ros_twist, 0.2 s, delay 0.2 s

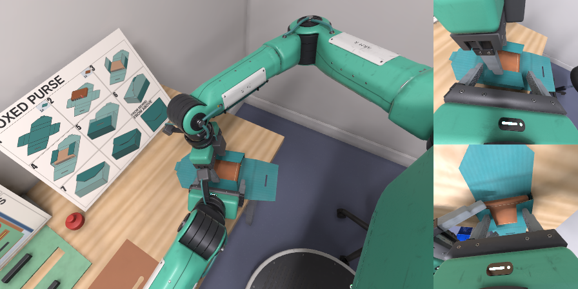R 482 -142 45, -25 -9 -97, 35 -94 0, 74. L 450 -105 42, 28 -77 -57, -94 -34 0, 100. Base. Camera 275 134 645, 34 -46 -82, -85 -52 -6

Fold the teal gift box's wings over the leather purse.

right_twist: {linear: {x: 0.000, y: 0.001, z: -0.006}, angular: {x: 0.00, y: 0.00, z: 0.00}}
right_gripper: {position: 0.080}
left_twist: {linear: {x: -0.019, y: 0.039, z: 0.026}, angular: {x: 0.00, y: 0.00, z: 0.00}}
left_gripper: {position: 0.100}
cmd_vel: {linear: {x: 0.000, y: 0.000}, angular: {z: 0.00}}
